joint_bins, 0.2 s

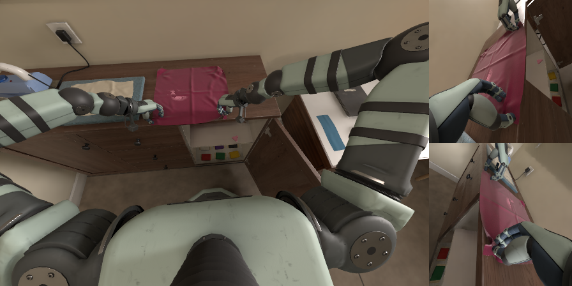R joints 125 30 35 113 12 3 -62, 493 -83 811, 3 3 -100, 64 76 4, 0, tips 13 38 101, 19 48 104, 4 46 103, -9 36 47. L joints 122 58 44 113 28 -3 -81, 494 212 813, 2 -2 -100, -71 71 -3, 34, tips 12 -16 104, 20 -62 105, 5 -63 105, -8 -34 55. Torso joints 616. Camera 114 -5 1327, 42 -4 -91, -9 -100 0

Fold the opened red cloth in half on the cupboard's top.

128 128 128 128 128 128 128 0 128 128 128 128 128 128 128 128 128 128 128 128 127 128 128 129 126 130 127 108 128 128 128 128 128 128 128 128 128 128 128 128 128
